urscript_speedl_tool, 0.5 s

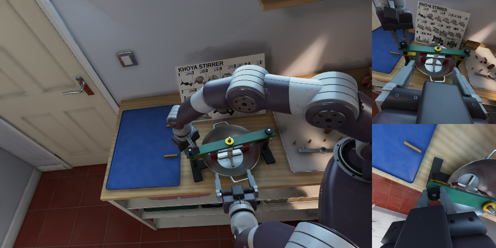R -121 771 428, 0 100 0, 78 0 62, 30. L 34 709 278, -5 40 92, 100 0 5, 94. Base. Camera 937, -14 80 58, 98 18 0

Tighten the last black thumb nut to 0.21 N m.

speedl(in_tool([0.000, 0.000, 0.000, 0.00, 0.00, 1.14]), a=5) # right
rq_move(189) # right
speedl(in_tool([0.000, 0.000, 0.000, 0.00, 0.00, 0.00]), a=5) # left
rq_move(0) # left
set_base([0.000, 0.000, 0.000])
